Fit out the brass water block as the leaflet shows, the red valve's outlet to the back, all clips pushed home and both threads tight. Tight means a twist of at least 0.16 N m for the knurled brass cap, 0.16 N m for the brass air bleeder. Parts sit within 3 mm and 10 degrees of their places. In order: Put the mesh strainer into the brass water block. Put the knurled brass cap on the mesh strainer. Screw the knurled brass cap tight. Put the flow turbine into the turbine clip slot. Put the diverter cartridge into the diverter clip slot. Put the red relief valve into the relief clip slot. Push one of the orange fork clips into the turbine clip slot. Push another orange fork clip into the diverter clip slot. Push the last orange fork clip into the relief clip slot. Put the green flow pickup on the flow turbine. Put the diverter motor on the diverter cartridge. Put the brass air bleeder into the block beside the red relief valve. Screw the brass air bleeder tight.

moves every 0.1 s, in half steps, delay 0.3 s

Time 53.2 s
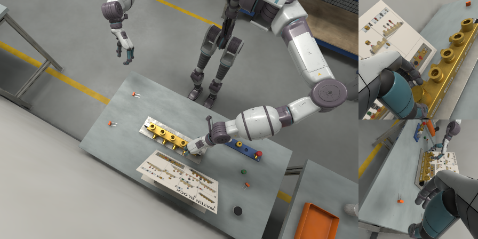C573 R420750424465586464571500430048t522524653i530592655m506592654e442725566 L526778294500600501585499553044t521475653i534410655m509410654e650674329

L500500500498414500500
L498500500498404498500e429522486
L498502500500396496500
L496500500500394496500e398522489
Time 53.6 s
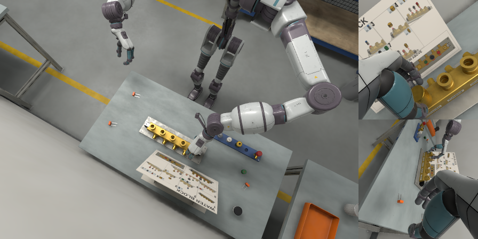C573 R420750424465586464571500430048t522524653i530592655m506592654e442725566 L527778293499600501550499587044t521475653i534410655m509410654e648680328

L500504502500394496500
L500500502500396494500e396526497
L500504506500426494500
hold
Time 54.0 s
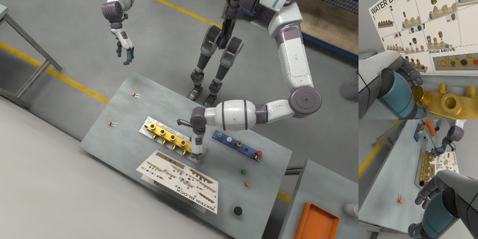C573 R420750424465586464571500430048t522524653i530592655m506592654e442725566 L526777293498600501476499597044t521475653i534410655m509410654e633685326

L502500502500494496500
hold
hold
hold
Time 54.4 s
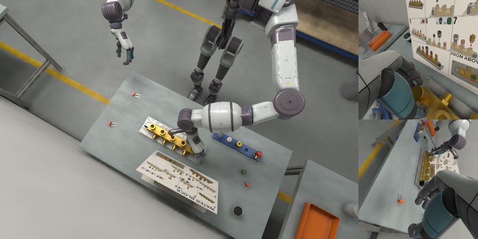C573 R419750424465586464571500430048t522524653i530592655m506592654e442725566 L526777293499600500438500578044t521475653i534410655m509410654e618690325

L498500500502502500500t500497500i500504500m500502500
L498500500502506500500t500494500i500506500m500505500
L500500500500508500500t500491500i500506500m500508501
L500500500500514500500t500495500i499506500m500504501
